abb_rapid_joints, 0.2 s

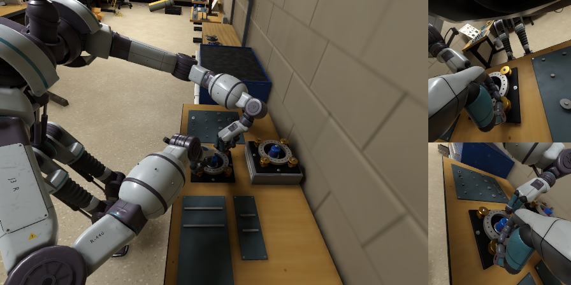R joints 68 54 -67 123 50 -57 22, 579 -101 852, -2 0 -100, 70 71 -1, 0, tips 24 43 133, 28 70 135, 9 56 79. L joints 90 21 -77 70 104 -97 -107, 696 22 852, 0 -1 -100, 90 43 0, 0, tips 24 -42 134, 27 -69 135, 9 -56 79. Torso joints 482. Base. Camera 548 -707 1554, 9 74 -66, 100 -5 8
T_ROB_R: MoveAbsJ [68.3,53.7,-66.7,122.8,49.6,-57.1,21.8], vmax, fine, tool0;
T_ROB_R: g_MoveTo 0.0;
T_ROB_R: Set_thumb [24.3,42.7,133.4];
T_ROB_R: Set_index [27.8,69.5,135.4];
T_ROB_R: Set_middle [9.0,56.1,78.7];
T_ROB_L: MoveAbsJ [89.5,21.4,-76.8,69.9,104.1,-97.2,-106.7], vmax, fine, tool0;
T_ROB_L: g_MoveTo 0.1;
T_ROB_L: Set_thumb [24.5,-42.1,133.9];
T_ROB_L: Set_index [27.3,-69.2,135.3];
T_ROB_L: Set_middle [9.0,-55.9,78.5];
Set_torso [481.6];
Set_base [0.0,0.0,0.0];

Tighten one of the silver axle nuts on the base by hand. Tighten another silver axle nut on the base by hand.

T_ROB_R: MoveAbsJ [62.9,50.6,-63.2,126.8,31.9,-69.5,47.5], vmax, fine, tool0;
T_ROB_R: Set_thumb [25.0,52.0,129.1];
T_ROB_R: Set_index [28.8,63.3,131.5];
T_ROB_R: Set_middle [9.0,56.2,78.8];
T_ROB_L: MoveAbsJ [92.0,16.8,-81.1,66.4,100.6,-106.8,-124.1], vmax, fine, tool0;
T_ROB_L: g_MoveTo 0.0;
T_ROB_L: Set_thumb [25.5,-51.7,129.4];
T_ROB_L: Set_index [28.7,-63.2,131.9];
T_ROB_L: Set_middle [9.0,-55.2,78.5];
